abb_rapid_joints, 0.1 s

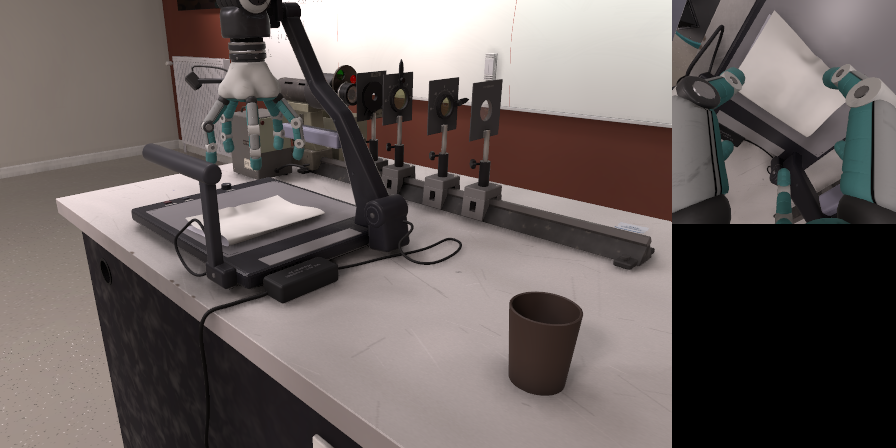R joints 44 40 91 0 49 15, 488 -405 176, 0 0 -100, 52 -86 0, 133, tips 0 -75 147, 71 -23 147, 44 60 147, -44 60 147, -71 -23 147. Torso joints 871. Camera -420 -603 379, 94 6 -35, 6 -100 -2
MoveAbsJ [43.5,39.9,91.1,0.3,48.8,15.3], vmax, fine, tool0;
g_MoveTo 133.4;
Set_thumb [0.0,-75.0,146.8];
Set_index [70.9,-23.1,146.8];
Set_middle [43.7,60.3,146.8];
Set_ring [-43.9,60.2,146.8];
Set_little [-70.5,-23.1,146.8];
Set_torso [871.4];

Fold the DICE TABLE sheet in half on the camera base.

MoveAbsJ [44.7,36.2,91.6,0.1,52.2,14.2], vmax, fine, tool0;
g_MoveTo 153.2;
Set_thumb [0.0,-86.0,146.9];
Set_index [82.0,-26.1,146.8];
Set_middle [50.7,69.3,146.8];
Set_ring [-50.9,69.2,146.8];
Set_little [-81.6,-26.1,146.8];
